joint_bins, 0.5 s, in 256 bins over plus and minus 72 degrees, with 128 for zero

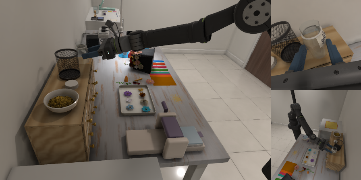R joints -49 59 52 88 30 79, 521 737 265, 15 93 -33, 99 -15 2, 48. Camera -201 647 579, 81 -15 -57, -13 -99 8

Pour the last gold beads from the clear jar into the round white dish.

120 106 155 110 126 125 90
